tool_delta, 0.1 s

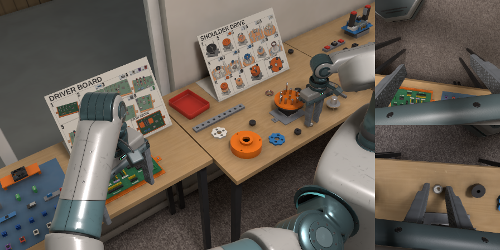R 418 1022 1131, 0 100 0, -88 0 -48, 32. L -190 688 534, 0 100 0, -64 0 -77, 128. Base. Camera 1046, -5 66 75, 100 8 0

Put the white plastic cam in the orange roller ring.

R499500511500500497500 L500500500
